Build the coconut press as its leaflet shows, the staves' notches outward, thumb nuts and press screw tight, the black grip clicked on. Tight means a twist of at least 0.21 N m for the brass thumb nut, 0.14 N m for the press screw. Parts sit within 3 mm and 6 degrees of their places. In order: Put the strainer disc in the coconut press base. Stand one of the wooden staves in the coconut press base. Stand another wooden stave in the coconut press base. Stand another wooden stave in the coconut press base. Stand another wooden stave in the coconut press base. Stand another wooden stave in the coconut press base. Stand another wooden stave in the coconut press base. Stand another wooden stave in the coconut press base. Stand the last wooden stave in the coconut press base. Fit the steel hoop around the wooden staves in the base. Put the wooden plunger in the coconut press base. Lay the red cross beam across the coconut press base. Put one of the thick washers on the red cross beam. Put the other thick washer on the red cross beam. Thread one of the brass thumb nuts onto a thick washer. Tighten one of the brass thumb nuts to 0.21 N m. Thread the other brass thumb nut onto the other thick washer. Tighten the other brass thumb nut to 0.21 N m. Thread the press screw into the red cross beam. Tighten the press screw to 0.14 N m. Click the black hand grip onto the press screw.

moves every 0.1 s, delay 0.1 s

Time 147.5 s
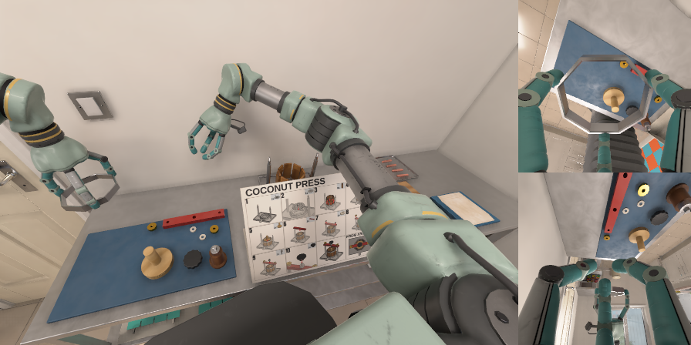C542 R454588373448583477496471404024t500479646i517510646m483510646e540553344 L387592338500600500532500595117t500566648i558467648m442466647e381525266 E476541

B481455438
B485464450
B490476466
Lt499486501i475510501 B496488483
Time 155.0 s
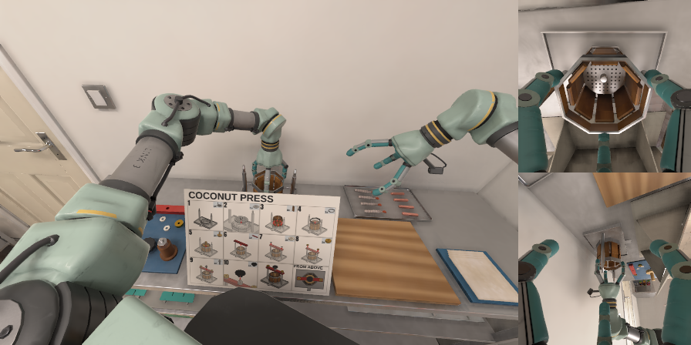C541 R580588357450583525424472441129t500427647i563536647m437536647e613553272 L509626386500600500593500537117t500566648i558466648m442465647e453546347 E526540

L499505498t499487501
L500504498t499487501
L500504498t499487501
L500505498t499487501
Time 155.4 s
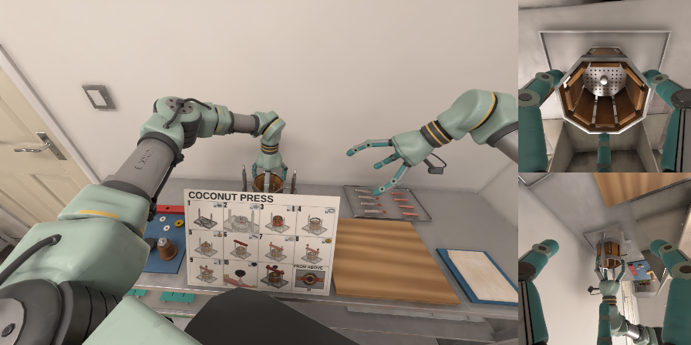C541 R580588357450583525424472441129t500427647i563536647m437536647e613553272 L509629386500600500593500537117t500566648i558466648m442465647e453547347 E526540

L499505498t499487501
L500505498t499487501
L500504498t499487501
Lt499487501
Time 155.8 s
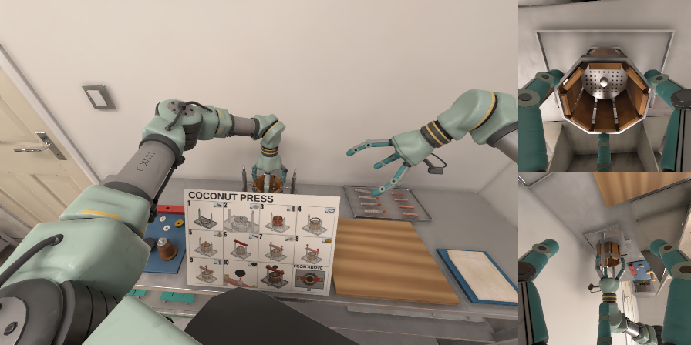C541 R580588357450583525424472441129t500427647i563536647m437536647e613553272 L509631386500600500593500537117t500566648i558466648m442465647e454549347 E526540

Lt499487501m527513500
Lt499487501m528513500
Lt499487501
Lt499487501
Lt499493501i488505502m514507502
L499499499t500501500i500500501m500500501
L499498499t500502500i501499500m499499500
Lt500503500i502499500m498499500
L499490498t500503500i503498500m498499500
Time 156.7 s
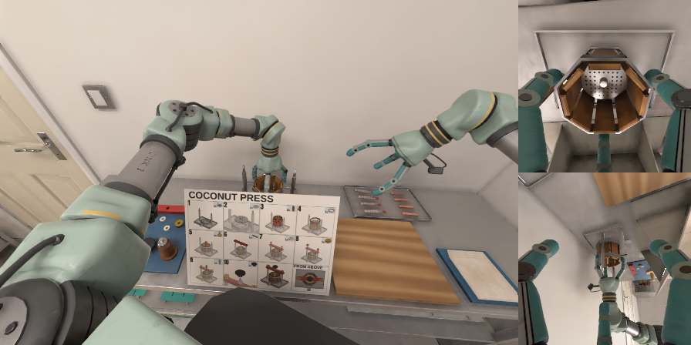C541 R580588357450583525424472441129t500427647i563536647m437536647e613553272 L509631387500600500593500537121t500568648i559465648m440464647e454549347 E526540

L499475498t500507500i506497500m495497500
L498455497t500506499i504498499
L495437496t500504499m497499499
L491426494500499500500i501500499
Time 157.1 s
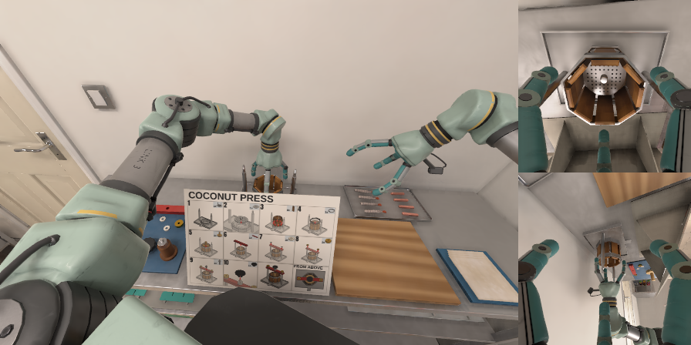C541 R580588357450583525424472441129t500427647i563536647m437536647e613553272 L509622386500600500593500537134t500575647i564462647m435461647e452541346 E526540

L485424493
L476430489
L464437485
R499499498 L452447481500499500500
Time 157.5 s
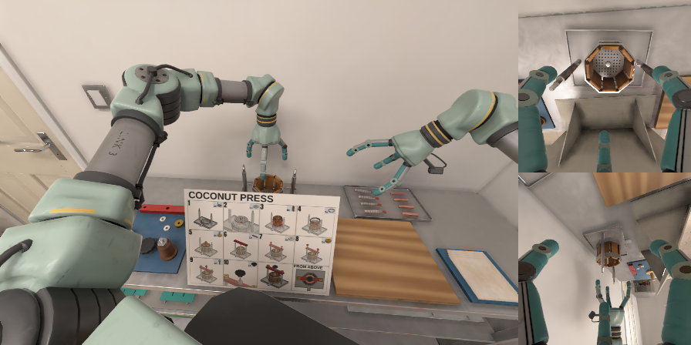C541 R580588357450583525424472441129t500427647i563536647m437536647e613553272 L503597384500600501593499537135t500576647i565462647m435462647e443526343 E526540

L443458479
L436471476
L431481474499499501500
L429490472
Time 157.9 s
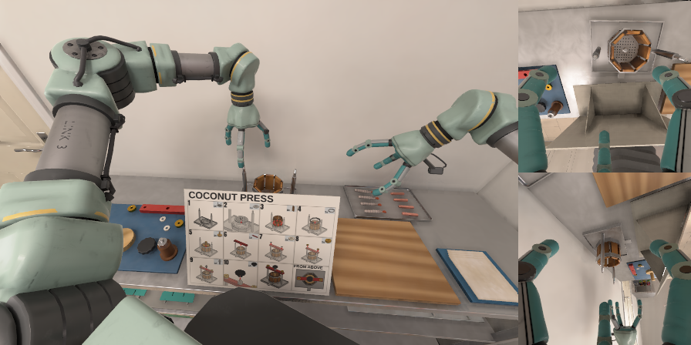C541 R580588357450583525424472441129t500427647i563536647m437536647e613553272 L483583377501600501592499538135t500576647i565462647m435462647e421520335 E526540

L429496473499499501500
L429500473e439519471
L428500473e441529470
L428500473500499501500e444535468
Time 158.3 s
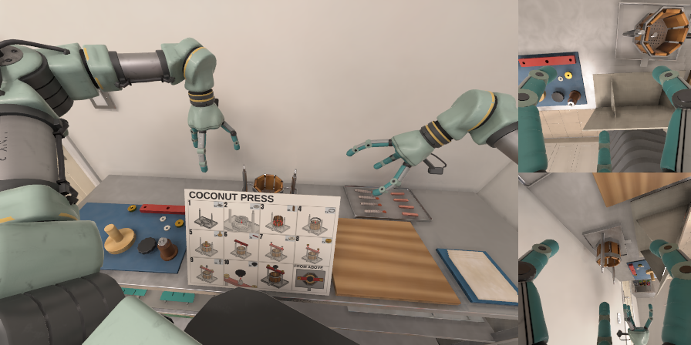C541 R580588357450583525424472441129t500427647i563536647m437536647e613554273 L458582369500600501592499539135t500576647i565462647m435462647e398526324 E526540

L429501473e449538466
L429502473e454540464
L429502472499499501500e459544463
L429501472
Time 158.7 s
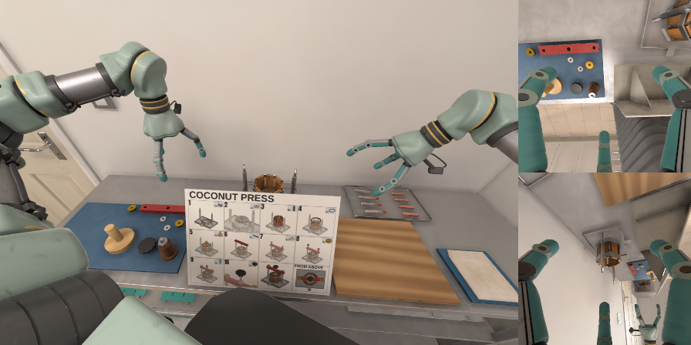C540 R580588357450583525424472441129t500427647i563536647m437536647e614553273 L433582360501600501592499540135t500576647i565462647m435462647e380540311 E526540

L430501472
L435503474499499501500
L443505477
L449506480
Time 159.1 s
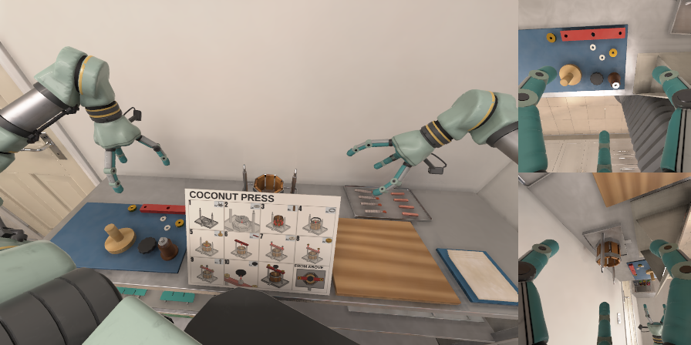C540 R580588357450583525424472441129t500427647i563536647m437536647e614553273 L410584352501600500591499541135t500576647i565462647m435462647e371558299 E526540

L449512480
L444521479500499502500e484509459
L445534479e485511455
L451547481e487509455
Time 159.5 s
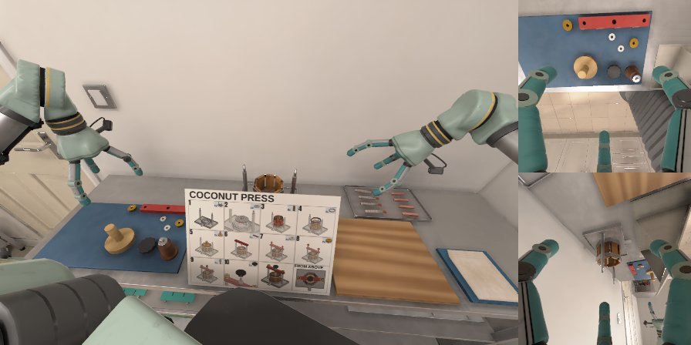C540 R580588357450583525424472441129t500427647i563536647m437536647e613553273 L391590345500600500591500542135t500576647i565462647m435462647e365563285 E526540

L464558485e491510462
L477567490500499500500
L488565495
L495556498
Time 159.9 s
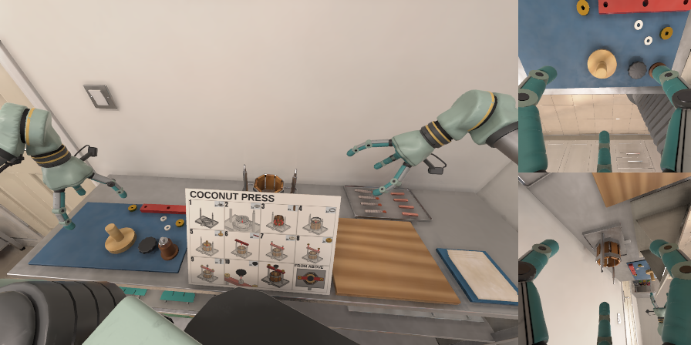C540 R580588357450583525424472441129t500427647i563536647m437536647e614553273 L379611341500600499591500542135t500576647i565462647m435462647e363567274 E526540

L499538499
L500519498
hold
L501499498
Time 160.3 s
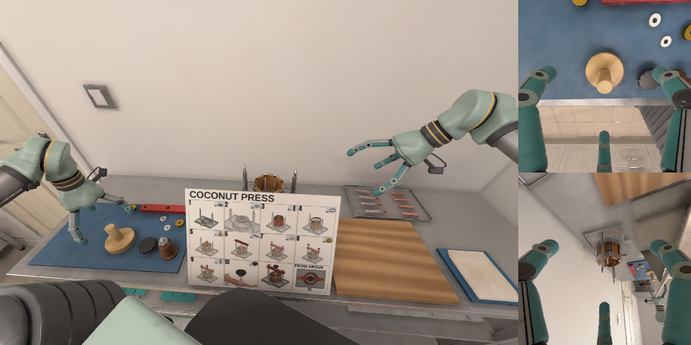C540 R580588357450583525424472441129t500427647i563536647m437536647e614553273 L378624341500600500590500543135t500576647i565462647m435462647e363570272 E526540

hold
hold
L500502499t500491500i493504500m507505500e501504501
L500506499t500488500i490506500m510507500e502507503
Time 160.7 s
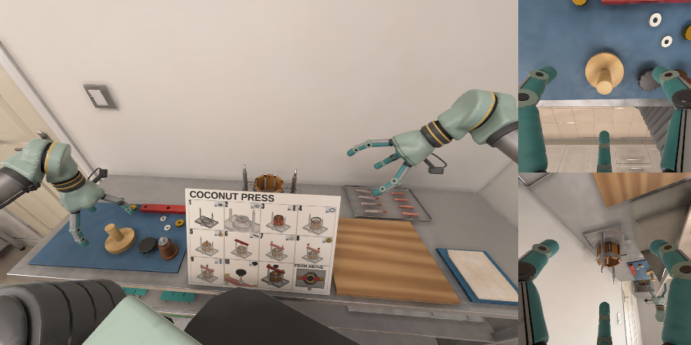C540 R580588357450583525424472441129t500427647i563536647m437536647e614553273 L378624341500600500590500543134t500575647i565462647m435462647e363571272 E526540

L500510499t500489500i490506500m510506500
L500512498t500494500i490506500m510506500
L500513498501499500500t500496500i490506500m511506500
L500512498t500496500i490506500m510506500
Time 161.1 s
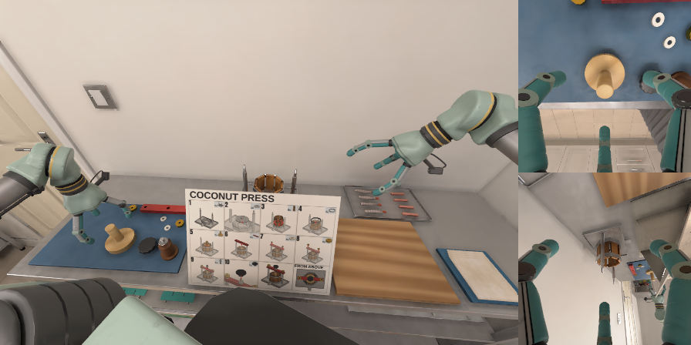C540 R580589357450583525424472441129t500427647i563536647m437536647e614554273 L378628341500600500591500543105t500562647i552470647m448470647e364573272 E526540

L500510498t500494500i490506500m510506500
L500508498t500492500i490506500m510506500
L500507498t500491500i490506500m510506500
L500507498t500491500i489506500m510506500
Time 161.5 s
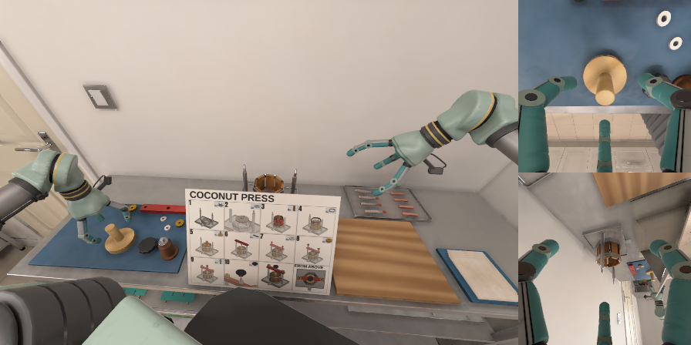C540 R580588357450583525424472441129t500427647i563536647m437536647e614554273 L378632341500600500590500543081t500554647i540477647m461478647e364575271 E526540

L501507499t500492500i490506500m510506500
L501507499t500489500i495503500m505502500
L501504499t500488500i496502500m504502500
Lt500488500
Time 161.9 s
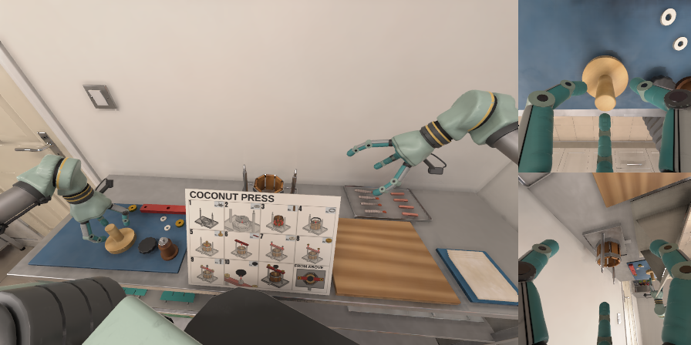C540 R580588357450583525424472441129t500427647i563536647m437536647e614554273 L378635341500600500590500543057t500542647i530483647m470483647e364576271 E526540

Lt500494498i490506497m510506497
Lt500496500i499500500m501501500
hold
Li504498501
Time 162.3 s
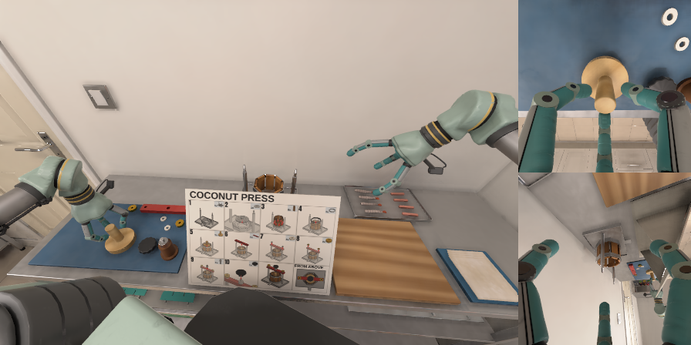C540 R580588357450583525424472441129t500427647i563536647m437536647e614554273 L378636341500600500590500543045t500532647i526485646m474485646e364576271 E526540

hold
Lt500491500i492505500m507504500
Lt500487500i489506500m510506500
Lt500487500i489506500m511506500
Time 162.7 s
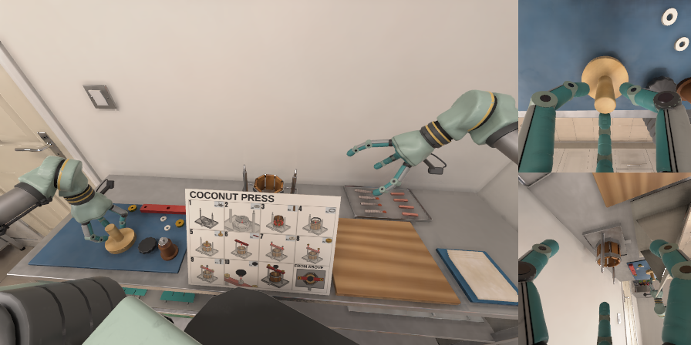C540 R580588357450583525424472441129t500427647i563536647m437536647e614554273 L378636341500600500590500543038t500527647i524486647m476486647e364576271 E526540

Lt500496499i496502499m504502499
Lt500494497i493504496m507504496
Lt500490494i487507492m513508492
Lt500488494i485509492m515509492
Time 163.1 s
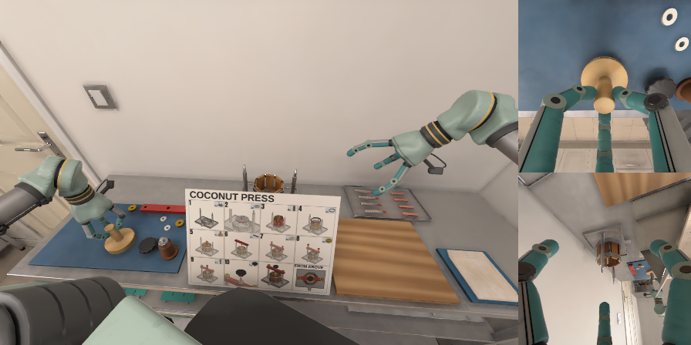C540 R580588357450583525424472441129t500427647i563536647m437536647e614554273 L378636341500600500590500543023t500519646i517490646m482490646e364576271 E526540

Li486508493
hold
hold
L500490499
L500477499e499493504
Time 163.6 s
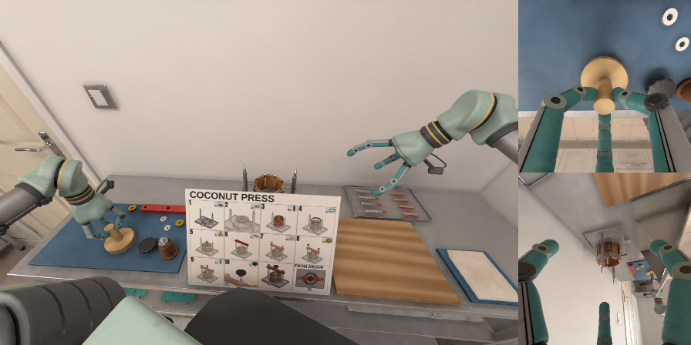C540 R580588357450583525424472441129t500427647i563536647m437536647e614554273 L378635341500600500590500543022t500519646i516490645m483490646e364575271 E526540

L505460501e498486507
L514444503500501500500e499481515
L527439507e500477522
L541444511e504477534
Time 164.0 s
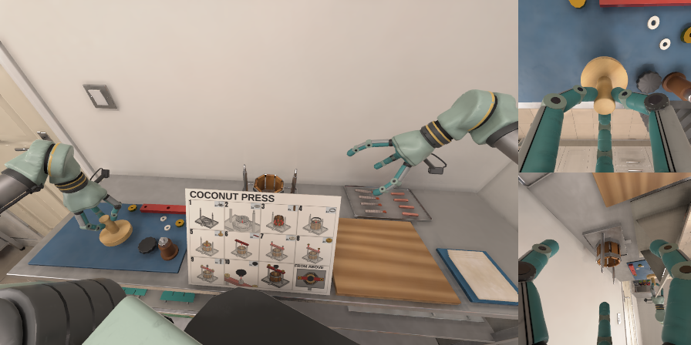C540 R580588357450583525424472441129t500427647i563536647m437536647e614553273 L382619342500600501591500543022t500519646i516490645m483490646e364570274 E526540

L553457516
L561468521
L564474524
L564477524500501500500
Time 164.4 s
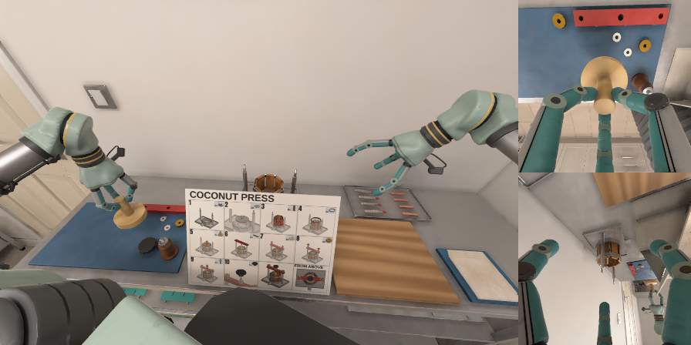C540 R580588357450583525424472441129t500427647i563536647m437536647e614554273 L401607349500600500591500542022t500519646i516490645m483490646e367562289 E526540

L565478523
L566478522
L567478521
L567478520e538464551
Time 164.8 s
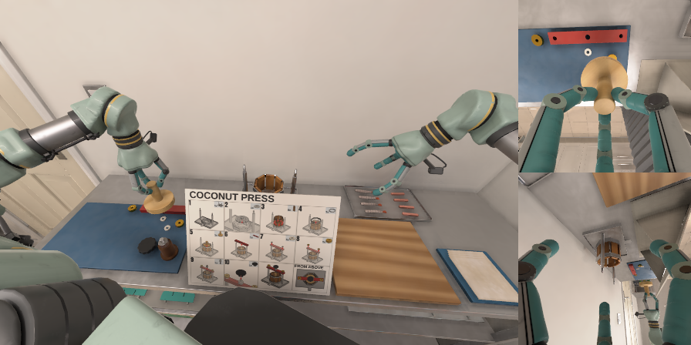C540 R580588357450583525424472441129t500427647i563536647m437536647e614553273 L424600357499600500591501542022t500519646i516490645m483490646e376551307 E526540

L567479521500501499500e542466549
L567479522
L568480522
L568481521
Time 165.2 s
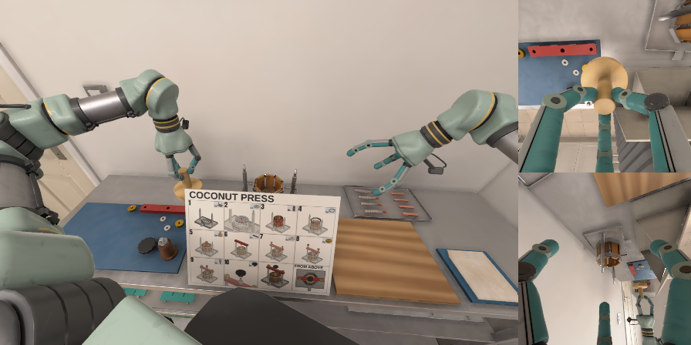C541 R580588357450583525424472441129t500427647i563536647m437536647e614553273 L447593365500600500591500541022t500519646i516490645m483490646e391540323 E526540

L568481520
L566481520501501500500
L564480520
L563479520
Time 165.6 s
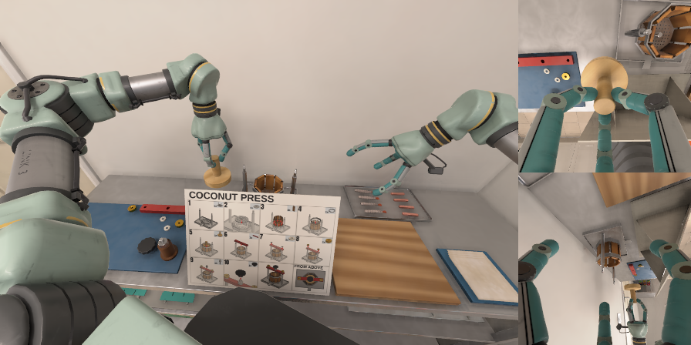C541 R580588357450583525424472441129t500427647i563536647m437536647e613553272 L470587372499600500592501540022t500519646i516490645m483490646e411533335 E526540

L563479521
L564482522
L564493521500501499500
L564509520
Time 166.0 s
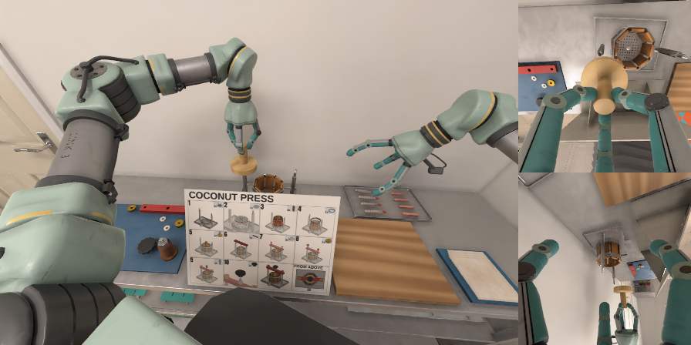C541 R580588357450583525424472441129t500427647i563536647m437536647e613553272 L493582380500600500592501540022t500519646i516490645m483490646e433529342 E526540

L555530517501501500500
L540550513501501500500
L522558507
L508553503
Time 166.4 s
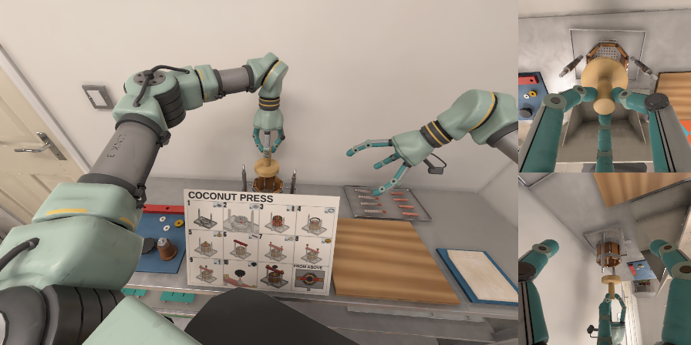C541 R580589357450583525424472441129t500427647i563536647m437536647e613553272 L508596386499600499592501539022t500519646i516490645m483490646e449537346 E526540

L500536500
L498518498
hold
hold
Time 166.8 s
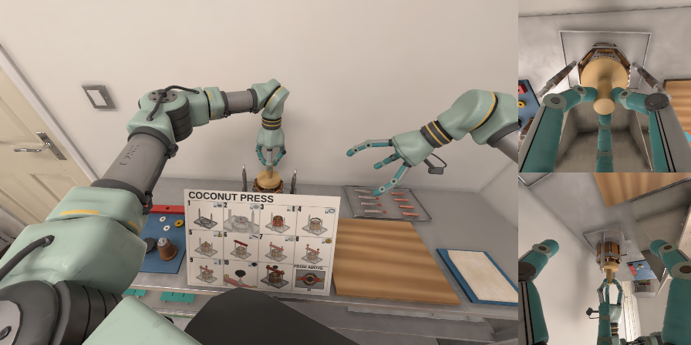C541 R580588357450583525424472441129t500427647i563536647m437536647e613553272 L509606386500600500592500539022t500519646i516490645m483490645e450543347 E526540

hold
hold
L499504499
L498511498500500499500
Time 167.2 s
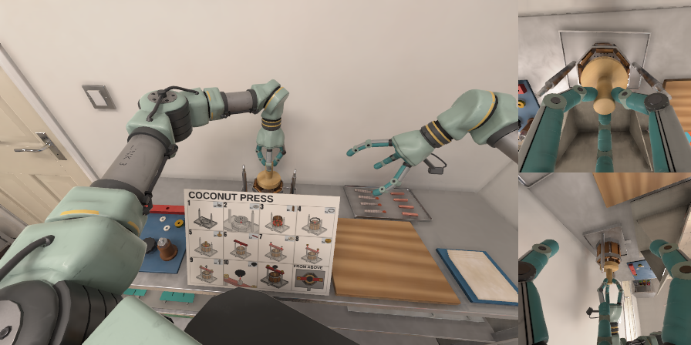C541 R580588357450583525424472441129t500427647i563536647m437536647e613553272 L509607386500600500592500539022t500519646i516490645m483490645e449543347 E526540

L498519498
L499522498
L500524498
L500525497
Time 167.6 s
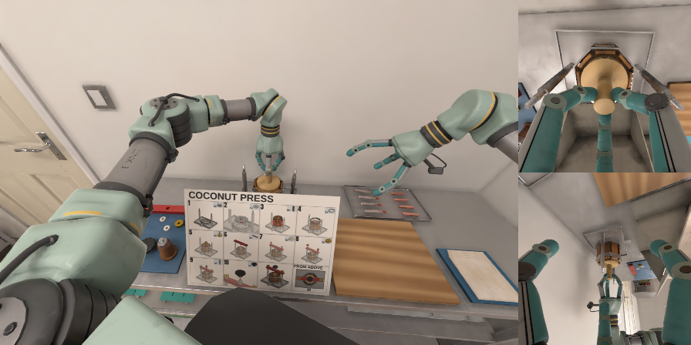C541 R580588357450583525424472441129t500427647i563536647m437536647e613553272 L509614386501600500592499539022t500519646i516490645m483490645e449548347 E526540

L500525497501500500500
L499524497
L499523498
L499521498
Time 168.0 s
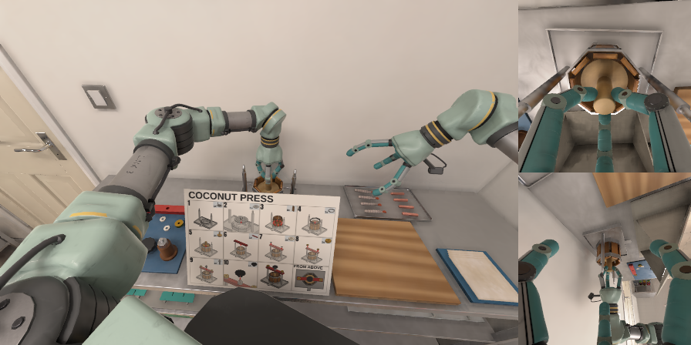C541 R580588357450583525424472441129t500427647i563536647m437536647e613553272 L509623386501600501592499539022t500519646i516490645m483490646e449553347 E526540

L500516498
L500511499
hold
Li487509493
